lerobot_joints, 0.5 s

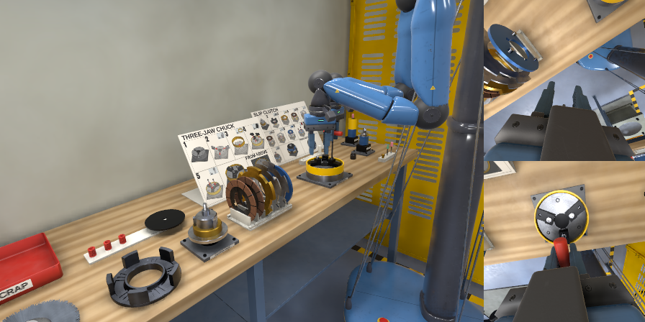R joints -33 -7 116 0 -109 57, 335 -49 191, 0 0 -100, -41 -91 0, 22. L joints 3 -13 127 0 -114 -72, 340 229 218, 1 0 -100, -93 -36 -1, 38. Torso joints 844. Base. Camera 166 1216 533, 40 -86 -33, -91 -40 -7
{"right_j1.pos": -33.2, "right_j2.pos": -7.1, "right_j3.pos": 116.5, "right_j4.pos": 0.0, "right_j5.pos": -109.2, "right_j6.pos": 57.3, "right_grip.pos": 24, "left_j1.pos": 2.9, "left_j2.pos": -13.2, "left_j3.pos": 127.1, "left_j4.pos": 0.0, "left_j5.pos": -113.5, "left_j6.pos": -72.0, "left_grip.pos": 40, "t1.pos": 844.2, "forward.pos": 0.0, "left.pos": 0.0, "turn_left.pos": 0.0}

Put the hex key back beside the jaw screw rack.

{"right_j1.pos": -33.2, "right_j2.pos": -6.6, "right_j3.pos": 118.4, "right_j4.pos": -0.1, "right_j5.pos": -111.8, "right_j6.pos": 57.2, "right_grip.pos": 0, "left_j1.pos": 2.9, "left_j2.pos": -13.2, "left_j3.pos": 127.1, "left_j4.pos": 0.0, "left_j5.pos": -113.5, "left_j6.pos": -72.0, "left_grip.pos": 40, "t1.pos": 844.2, "forward.pos": 0.0, "left.pos": -0.1, "turn_left.pos": 0.0}
